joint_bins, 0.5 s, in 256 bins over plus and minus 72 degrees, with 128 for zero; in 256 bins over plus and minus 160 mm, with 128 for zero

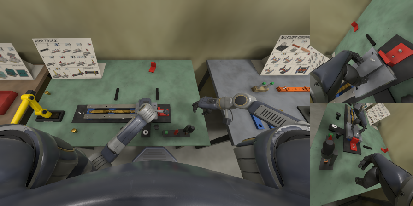R joints 88 76 -121 103 102 -38 -58, 362 -270 132, 0 0 -100, 50 87 0, 32, tips 15 23 125, 24 70 126, 7 70 125, -10 40 66, -21 39 60. L joints 62 3 -104 97 -29 -75 43, 406 55 74, 1 16 -99, -100 -1 -1, 43, tips 15 -17 125, 24 -75 125, 7 -75 126, -10 -43 56, -22 -42 51. Torso joints 754. Base. Head 0 62. Camera 98 -2 746, 47 0 -88, 0 -100 0

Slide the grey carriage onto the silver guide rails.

128 128 128 128 128 128 128 85 128 128 128 128 128 128 128 128 128 128 128 128 128 128 128 128 128 128 128 128 128 127 176 128 137 128 127 118 128 128 118 128 128 130 131 128 128 130 128 128 128 128 128 128
